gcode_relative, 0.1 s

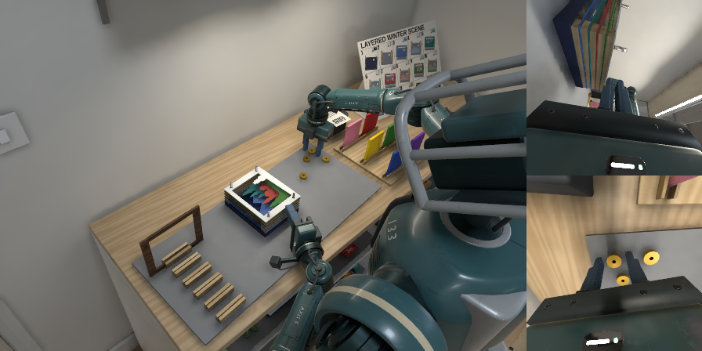R 577 -382 825, 0 1 -100, -99 -13 0, 40. L 419 -68 893, 86 -51 0, 0 1 100, 5. Base. Camera 9 515 1694, 48 -55 -69, -73 -68 3

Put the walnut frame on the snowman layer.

T1 G91 G1 X0.0 Y0.0 Z0.0 A0.0 B0.0 C0.0 S0.0
T2 G91 G1 X0.0 Y0.0 Z0.0 A0.0 B0.0 C0.0 S7.7
